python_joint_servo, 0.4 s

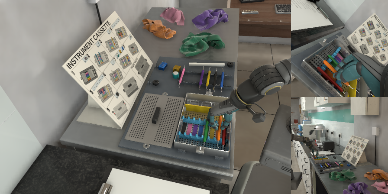R joints 7 -18 54 120 -5 43 36, 315 280 53, -6 -2 -100, 96 28 -7, 5, tips 12 31 104, 17 48 105, 4 49 105. Torso joints 428. Base. Camera 189 779 642, 48 -57 -67, -82 -56 -11
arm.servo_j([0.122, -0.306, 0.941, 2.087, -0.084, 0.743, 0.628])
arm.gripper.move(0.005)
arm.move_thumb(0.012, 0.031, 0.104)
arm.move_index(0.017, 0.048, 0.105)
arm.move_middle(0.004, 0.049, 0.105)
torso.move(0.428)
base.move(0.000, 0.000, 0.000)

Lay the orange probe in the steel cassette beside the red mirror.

arm.servo_j([0.124, -0.294, 0.941, 2.094, -0.082, 0.726, 0.628])
arm.gripper.move(0.000)
arm.move_thumb(0.014, 0.043, 0.100)
arm.move_index(0.017, 0.041, 0.103)
arm.move_middle(0.004, 0.046, 0.104)
